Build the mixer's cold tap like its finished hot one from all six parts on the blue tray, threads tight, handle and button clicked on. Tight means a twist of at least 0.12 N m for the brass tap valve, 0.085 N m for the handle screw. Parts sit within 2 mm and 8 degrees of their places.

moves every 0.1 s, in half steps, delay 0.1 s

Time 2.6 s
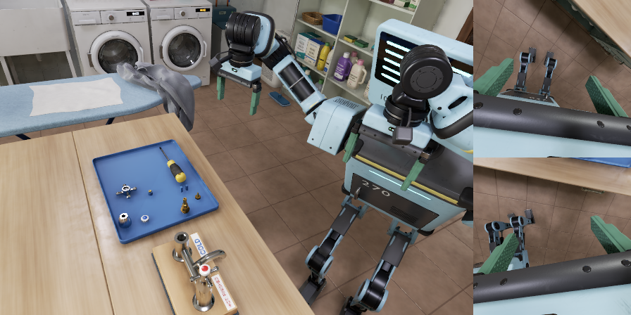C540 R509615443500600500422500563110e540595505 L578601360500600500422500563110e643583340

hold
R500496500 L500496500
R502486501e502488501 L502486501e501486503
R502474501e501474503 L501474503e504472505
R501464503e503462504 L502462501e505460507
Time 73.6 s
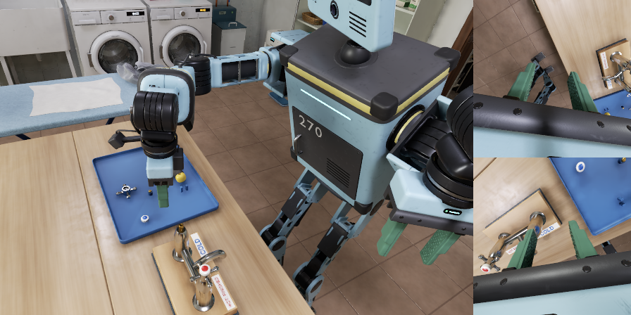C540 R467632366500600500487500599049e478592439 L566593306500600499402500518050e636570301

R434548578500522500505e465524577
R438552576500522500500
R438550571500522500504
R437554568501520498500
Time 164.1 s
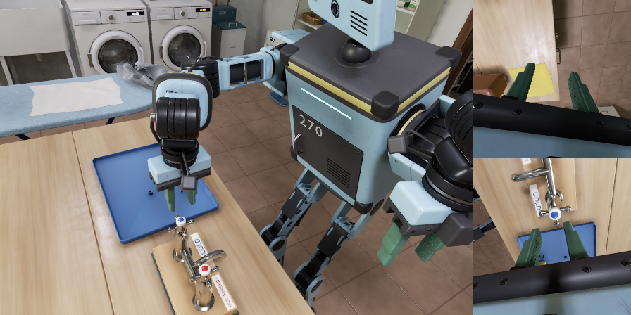C540 R481625359500600500414499449035e482588434 L567594306500600499599500516052e638567303

R503456591e452452588
R502464597e457460595
R500464596e465462593
R498464590e475466587
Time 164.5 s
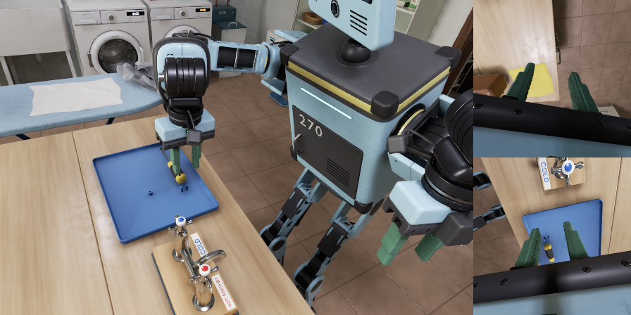C540 R481616379499600499414499449035e472578454 L566594306500600499599501516052e638567303

R498472574e486468572
R499476556e493468555
R500492537e494486536
hold
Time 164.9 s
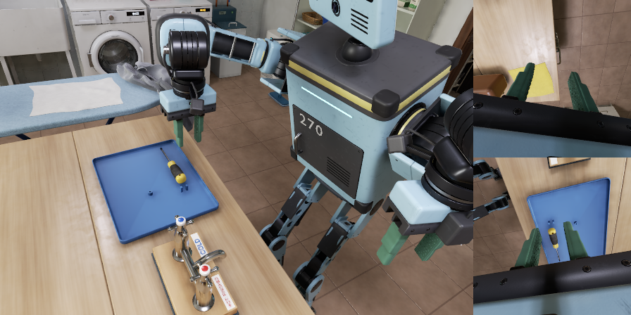C540 R481612392500600500414500449035e470573466 L567594306500600499599500516052e638567302

hold
hold
hold
hold
hold
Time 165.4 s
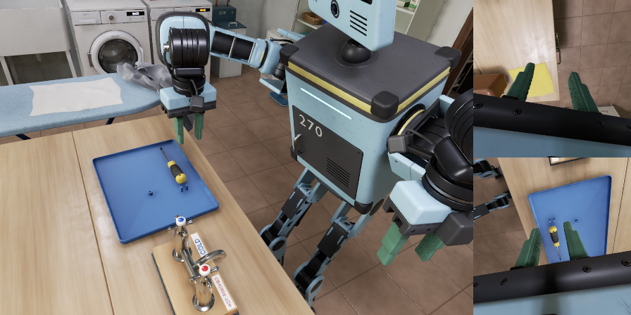C540 R481611392500600500414500449035e470573466 L566594306500600499599500516052e638567303

hold
hold
hold
hold
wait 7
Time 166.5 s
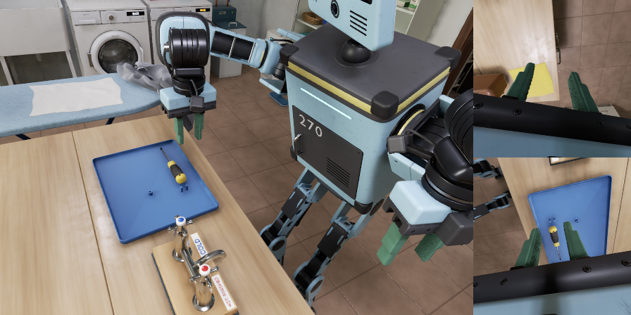C540 R481611392500600500414500449035e470573466 L566594306500600499599500516052e638567303

done
